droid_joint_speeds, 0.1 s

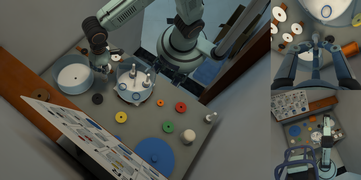R joints 23 11 97 6 61 -44, 427 -174 152, 1 1 -100, 95 31 2, 9, tips 0 -13 147, 11 7 147, -11 6 147. Torso joints 155. Base. Camera 713 192 916, -36 -22 -91, -62 79 6

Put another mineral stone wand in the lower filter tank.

[-0.12, -0.22, -0.33, 0.04, 0.45, 0.64, 1.00, 0.000, 0.021, -0.007, -0.012, -0.017, -0.010, 0.014, -0.003, -0.018, 0.000, 0.000, 0.000, 0.00]
